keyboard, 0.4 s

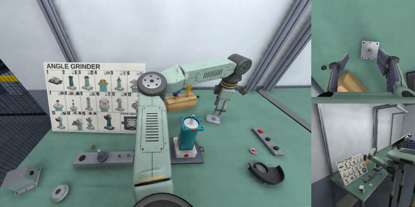R 335 408 464, 4 100 6, -30 7 -95, 78. Base. Head 9 39. Camera 482, 0 63 78, 100 0 0

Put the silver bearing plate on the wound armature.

> a6 f10 s15 k3 e4 j2
